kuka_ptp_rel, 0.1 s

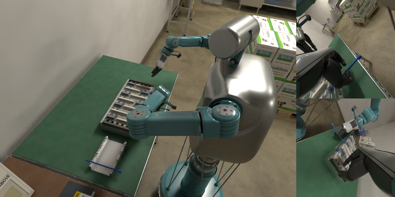R joints 37 72 -35 119 94 -55 -66, 441 -268 124, 42 0 -91, 0 100 0, 11, tips 16 29 124, 15 65 126, 6 44 74. L joints 82 15 -104 112 51 -45 17, 346 -83 34, 16 0 -99, 0 100 0, 8, tips 18 -31 106, 18 -63 107, 7 -44 74. Torso joints 314. Base. Camera 210 811 911, 17 -72 -67, -95 -30 8

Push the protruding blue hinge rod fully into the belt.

R: GRIP(10.9)
L: PTP_REL {A1 -0.25, A2 0.08, A3 0.16, A4 -0.87, A5 -2.63, A6 -0.01, A7 -0.44}
L: GRIP(7.6)
